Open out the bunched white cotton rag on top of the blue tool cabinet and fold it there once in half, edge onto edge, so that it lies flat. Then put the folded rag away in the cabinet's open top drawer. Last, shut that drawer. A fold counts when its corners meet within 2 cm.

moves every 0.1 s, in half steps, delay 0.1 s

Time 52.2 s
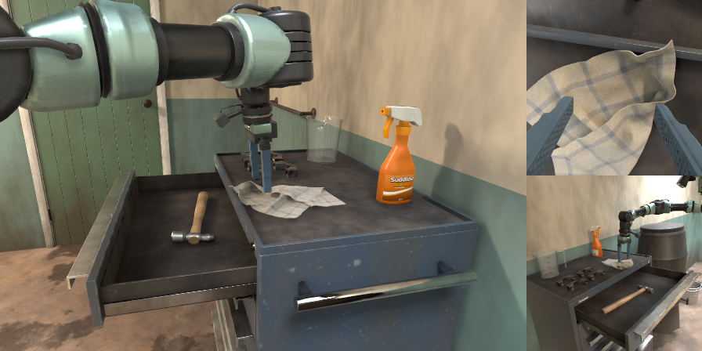C518 R500567434508600505470497595080e504498356

hold
R537500499501506498474
R574502497500514494460
R586502495501516492460
R583500496503514493460
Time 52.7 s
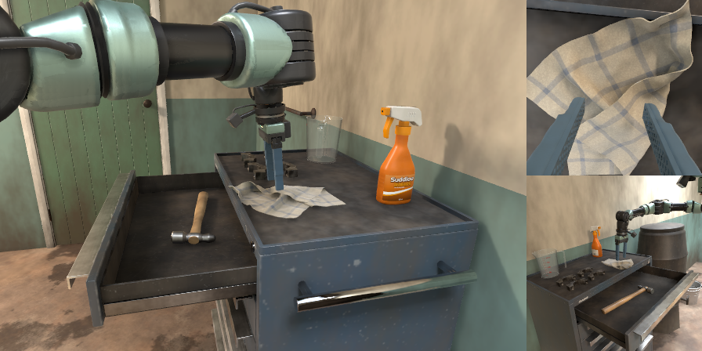C518 R513567434512599505478498598043e505498355

R581502496502514494463
R577506496500514494471
R565518498500508494500
R552528499
R538532498
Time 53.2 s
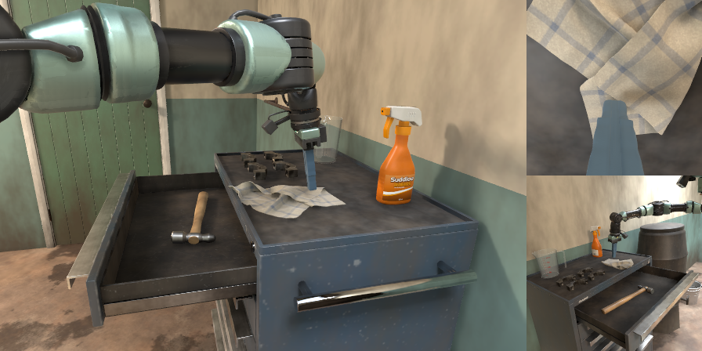C518 R531570433516599504487498599000e505500356

R524530499
R513526501
R504522501
hold
R501504496500504500500
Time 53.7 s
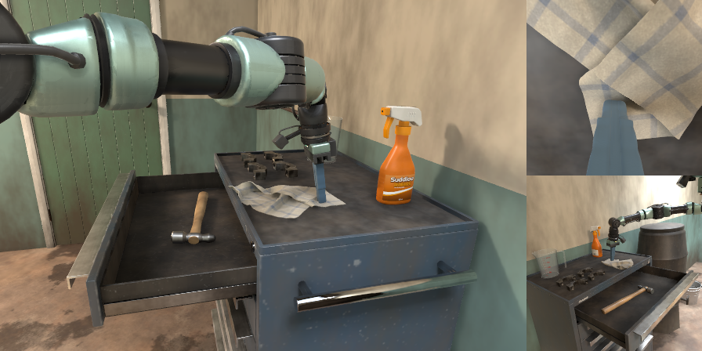C518 R536576432517598504487498599000e503504358

R507504483500514500500
R513504468500524500500
R516504459500528500500
R517504457500528500500
R514504458500528500500
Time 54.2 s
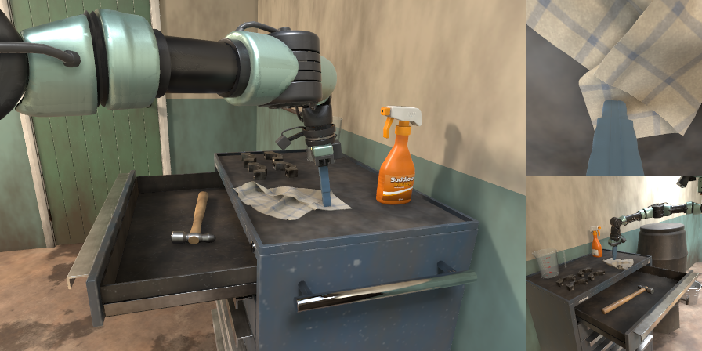C518 R539576425518598502507497600000e508503351

R512504458499530502500
R511504457497530501500
R504504457498530499500
R498504456500532500500
R494504457499534502500
